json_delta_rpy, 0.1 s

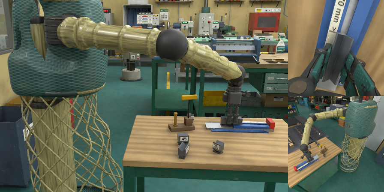R 842 -42 47, -1 0 -100, 8 -100 0, 30. Base. Camera 632 -1389 563, -16 94 -29, 99 17 -1

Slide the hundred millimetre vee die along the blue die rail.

{"arm": {"position": {"x": 1.4, "y": 0.0, "z": 0.5}, "rotation": {"roll": 0.2, "pitch": 0.0, "yaw": -0.2}, "grip": 0.00}}
